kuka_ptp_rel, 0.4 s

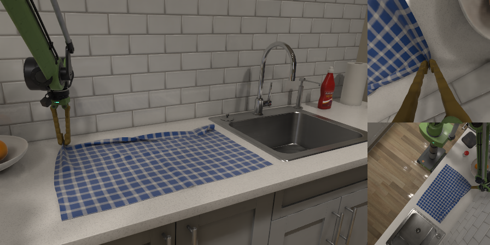R joints -72 51 131 -1 90 6, 301 799 939, -1 0 -100, -91 40 0, 2. Torso joints 359. Camera 251 -263 1352, 42 85 -33, 90 -44 1

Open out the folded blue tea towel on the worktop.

PTP_REL {A1 0.15, A2 -0.58, A3 0.95, A4 0.44, A5 -1.94, A6 -0.42}
GRIP(32.3)
